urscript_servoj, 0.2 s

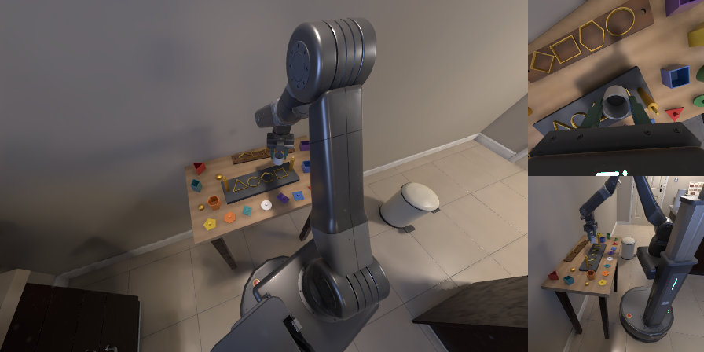R joints -75 44 84 0 52 24, 258 484 929, 1 0 -100, 78 -63 0, 47. Torso joints 485. Base. Head 54 52. Camera -126 63 1519, 35 49 -79, 81 -58 0
servoj([-1.3084, 0.7611, 1.4641, -0.0075, 0.9095, 0.4197])
rq_move(146)
set_torso([0.485])
set_base([0.000, 0.000, 0.0000])
set_head([0.9505, 0.9148])

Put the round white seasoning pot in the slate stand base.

servoj([-1.4203, 0.7352, 1.5276, -0.0061, 0.8779, 0.4590])
rq_move(167)
set_base([0.000, 0.000, -0.0006])
